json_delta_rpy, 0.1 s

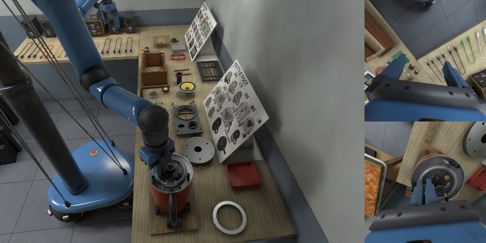R 75 -687 216, 0 0 -100, 100 0 0, 9. L 520 309 271, 0 0 -100, -16 99 0, 94. Base. Camera -156 -1033 841, 49 51 -70, 72 -69 0

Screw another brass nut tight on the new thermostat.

{"right": {"position": {"x": 0.7, "y": 0.0, "z": 0.0}, "rotation": {"roll": 0.1, "pitch": 0.2, "yaw": -5.1}, "grip": 0.25}}
